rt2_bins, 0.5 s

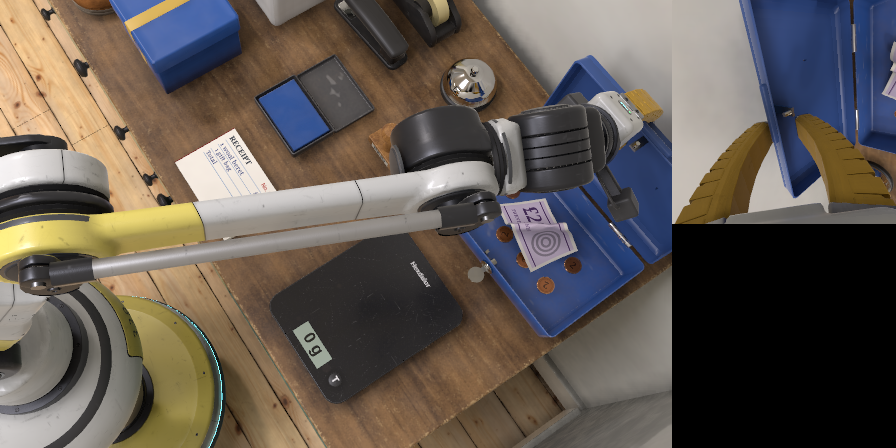R 822 -241 211, 74 2 -67, -67 -2 -74, 31. Camera 302 -364 1022, 18 24 -95, 84 -55 2

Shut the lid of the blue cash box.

0 76 127 127 128 98 127 187
